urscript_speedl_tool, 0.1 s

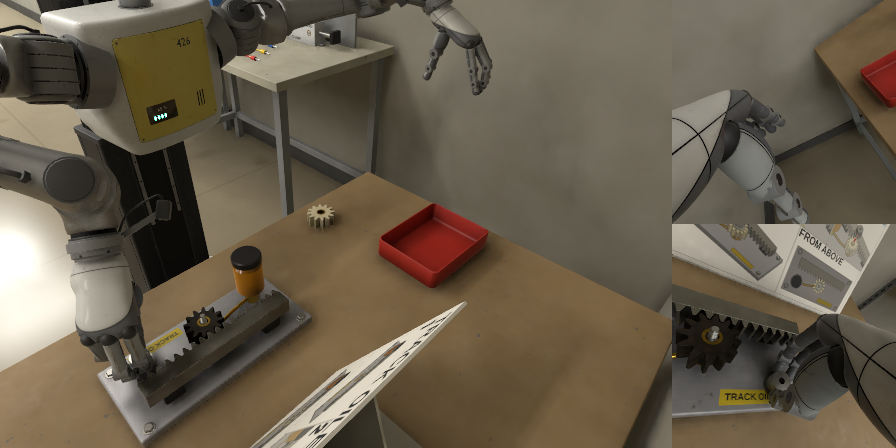R -267 511 368, 0 100 0, 29 0 -96, 19, tips 16 32 134, 26 68 135, 6 68 135, -11 47 60. L 253 331 945, 0 100 0, -80 0 60, 104, tips 9 10 133, 25 -112 135, 7 -113 135, -11 -113 131. Base. Camera 542, 1 61 79, 100 -1 0

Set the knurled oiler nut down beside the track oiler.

speedl(in_tool([0.000, 0.000, 0.000, 0.00, 0.00, -0.04]), a=5) # right
rq_move(206) # right
set_thumb([-0.001, -0.020, -0.003]) # right
set_index([0.000, 0.015, 0.000]) # right
set_middle([0.000, 0.010, 0.000]) # right
set_ring([0.000, 0.000, 0.000]) # right
speedl(in_tool([0.000, 0.000, 0.000, 0.00, 0.00, 0.00]), a=5) # left
rq_move(0) # left
set_thumb([0.000, 0.000, 0.000]) # left
set_index([0.000, 0.000, 0.000]) # left
set_middle([0.000, 0.000, 0.000]) # left
set_ring([0.000, 0.000, 0.000]) # left
set_base([0.000, 0.000, 0.00])
